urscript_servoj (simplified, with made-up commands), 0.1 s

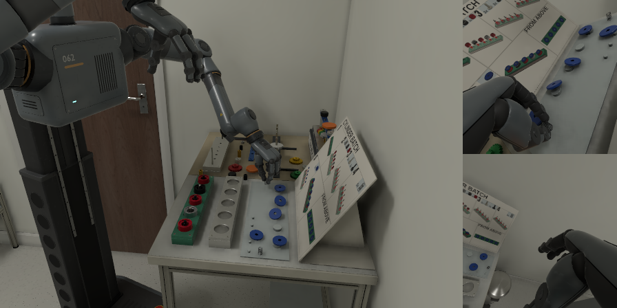R joints 83 65 -40 114 -103 102 -118, 469 -84 489, 0 0 -100, 100 0 0, 96, tips 17 -13 122, 29 106 123, 6 107 125, -18 107 121. L joints 25 78 -68 104 13 -20 70, 534 318 43, 7 -2 -100, -97 24 -8, 0, tips 16 -34 124, 24 -57 125, 6 -44 70, -13 -40 63. Torso joints 790. Base. Camera 907 -680 645, -41 80 -43, 89 46 0
right: servoj([1.4523, 1.1385, -0.6941, 1.9903, -1.7967, 1.7792, -2.0621])
right: rq_move(0)
right: set_thumb([0.017, -0.013, 0.122])
right: set_index([0.029, 0.106, 0.123])
right: set_middle([0.006, 0.107, 0.125])
right: set_ring([-0.018, 0.107, 0.121])
left: servoj([0.4308, 1.3669, -1.1858, 1.8203, 0.2199, -0.3477, 1.2247])
left: rq_move(255)
left: set_thumb([0.016, -0.034, 0.124])
left: set_index([0.024, -0.057, 0.125])
left: set_middle([0.006, -0.044, 0.070])
left: set_ring([-0.013, -0.040, 0.063])
set_torso([0.790])
set_base([0.000, 0.000, 0.0000])

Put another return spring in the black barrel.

right: servoj([1.4519, 1.1399, -0.6930, 1.9919, -1.7957, 1.7794, -2.0616])
left: servoj([0.4441, 1.4530, -1.1786, 1.9452, 0.2516, -0.3940, 1.2361])
left: set_thumb([0.018, -0.039, 0.123])
left: set_index([0.024, -0.053, 0.124])
left: set_middle([0.006, -0.043, 0.070])
left: set_ring([-0.013, -0.041, 0.061])
set_base([0.000, 0.000, -0.0002])
